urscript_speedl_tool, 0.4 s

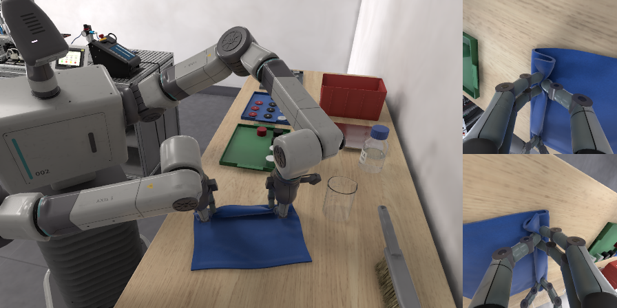R -56 571 617, 17 91 38, -10 -37 92, 0, tips 0 -8 146, 12 7 148, -12 -1 146. L 117 569 632, -4 93 37, 10 37 -92, 0, tips 0 11 144, 12 -4 147, -12 -3 146. Camera 602, 0 55 84, 100 0 0

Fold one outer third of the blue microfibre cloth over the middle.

speedl(in_tool([-0.002, -0.019, -0.009, 0.00, 0.00, 0.00]), a=5) # right
rq_move(254) # right
set_thumb([0.000, 0.000, 0.000]) # right
set_index([0.000, 0.000, 0.000]) # right
set_middle([0.000, 0.000, 0.000]) # right
speedl(in_tool([-0.004, 0.024, -0.010, 0.00, 0.00, 0.00]), a=5) # left
rq_move(254) # left
set_thumb([0.000, 0.000, 0.000]) # left
set_index([0.000, 0.000, 0.000]) # left
set_middle([0.000, 0.000, 0.000]) # left
